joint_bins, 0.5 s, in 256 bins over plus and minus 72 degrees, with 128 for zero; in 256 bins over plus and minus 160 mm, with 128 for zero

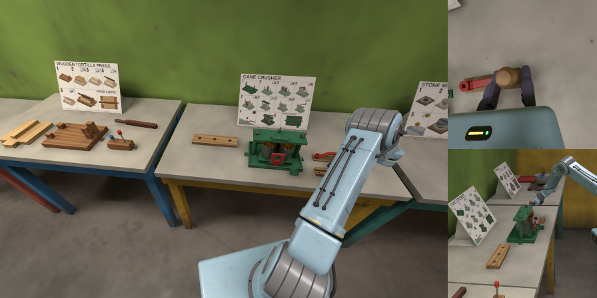R joints 49 57 -23 83 -68 -51 -102, 470 -581 73, 69 -26 -67, -34 -94 0, 34. Torso joints 506. Base. Camera 19 166 696, 69 -16 -71, -22 -97 0

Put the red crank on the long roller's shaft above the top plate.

128 128 128 128 128 128 128 0 128 128 128 128
